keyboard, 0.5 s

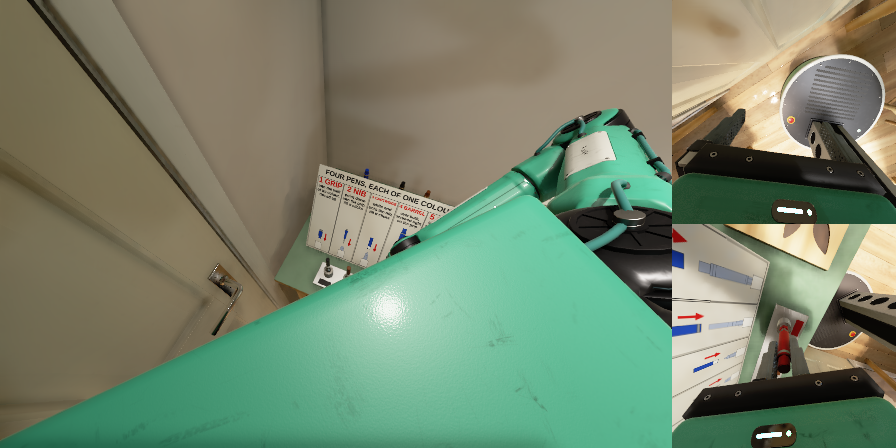R 160 744 227, 0 100 0, 13 0 -99, 17. L -295 969 -122, 0 100 0, 90 0 43, 110. Base. Head -26 60. Camera 1675, 0 87 50, 100 0 0

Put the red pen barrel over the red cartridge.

R> a1 f2 w1 x17
